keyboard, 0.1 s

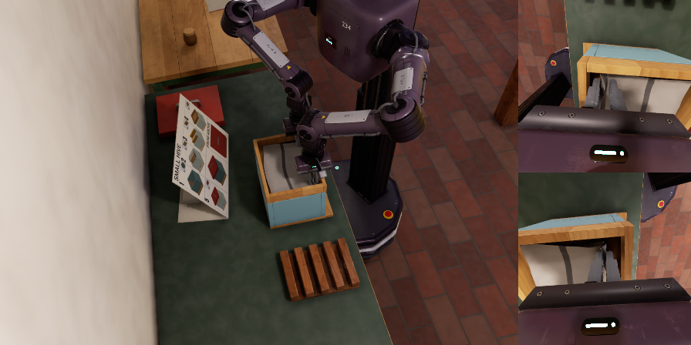R 30 1319 1110, 0 100 0, 98 0 18, 5. L 63 1321 944, 0 100 0, -98 0 -18, 15. Base. Camera 1519, -7 80 60, 100 9 0

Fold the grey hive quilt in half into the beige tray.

R> z13 L> z3
